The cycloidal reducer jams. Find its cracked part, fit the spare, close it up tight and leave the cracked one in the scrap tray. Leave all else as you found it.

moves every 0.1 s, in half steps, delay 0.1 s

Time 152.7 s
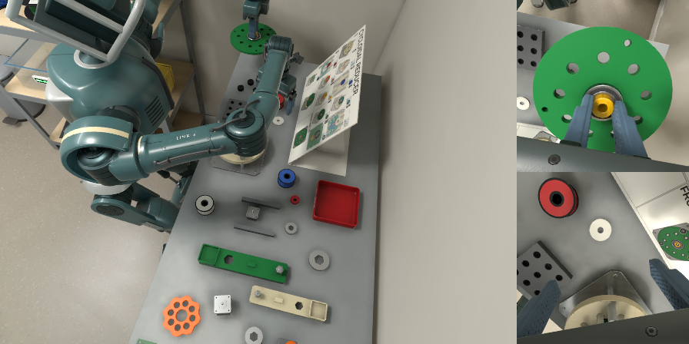C559 R520692424500600500583500444105e499637353 L504674488501600499526501597023e439628526

R453472452500464500500
R451482447498462502500
R450492445498462502500
R448498445500462502500
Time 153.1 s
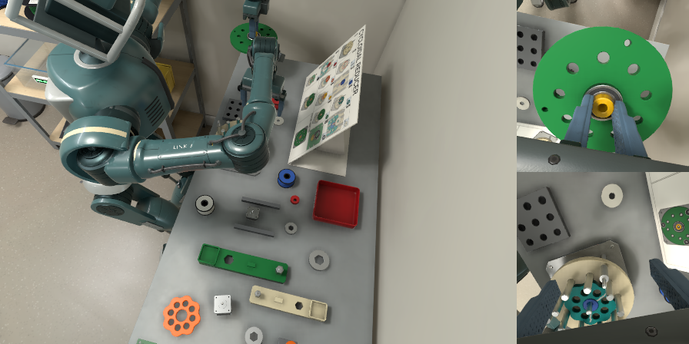C559 R509686413501600500595499470105e499633341 L504674488501600499526501597023e439628526

R446500442500462502500
R446504442500462502500e491496443
R451510449500464502500
R459516459500466502500
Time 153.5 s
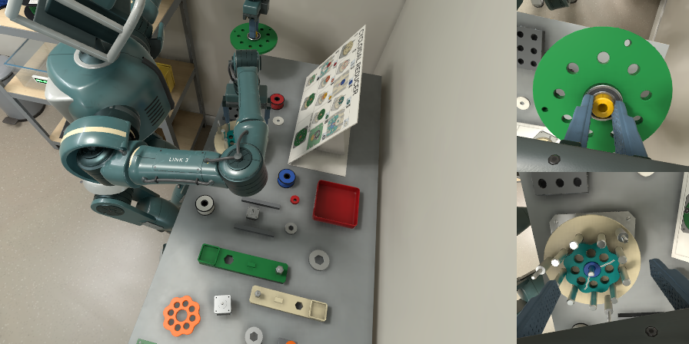C559 R498687401501600500600499499105e498632327 L504673488501600499526501597023e439628526

R477512475500478502500
hold
hold
hold
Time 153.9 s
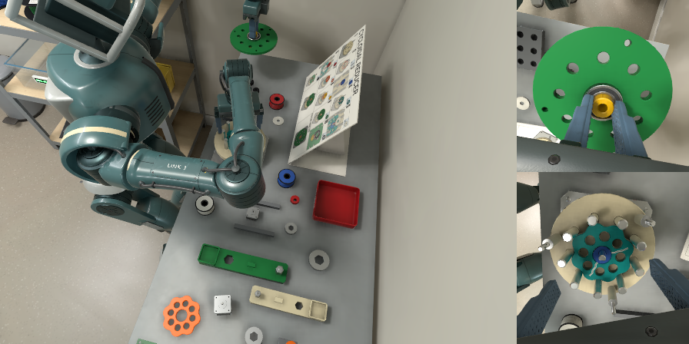C559 R494689396500600500599500512105e497634321 L504674488501600499525501597023e439628526

R498522500
R498542500
R500546500
R500540500
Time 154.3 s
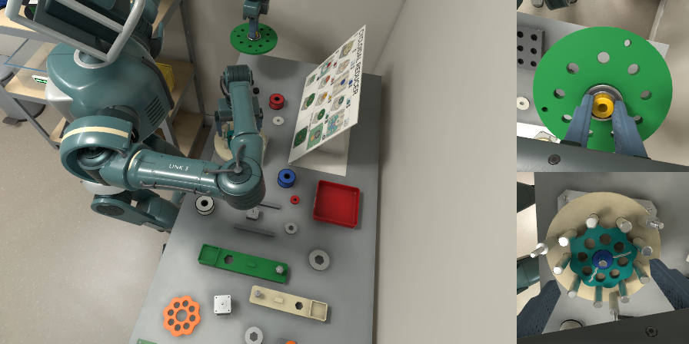C559 R493694396500600500599500512105e497636322 L504674488501600499525501597023e439628526

R500540500
R500538500
R500530500
R500522500
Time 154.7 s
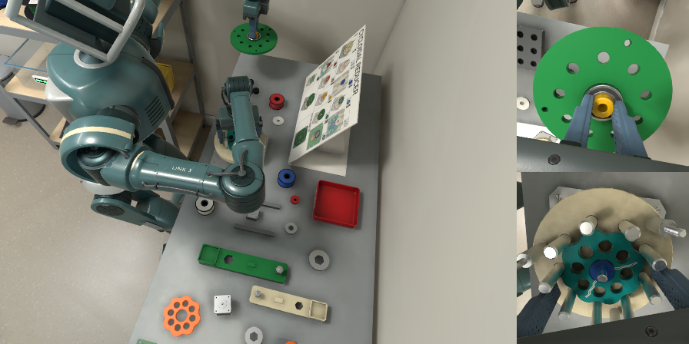C559 R493703396500600500599500512105e498641322 L504674488501600499526501597023e439628526

R500512500
hold
hold
R500500500500500500487
hold
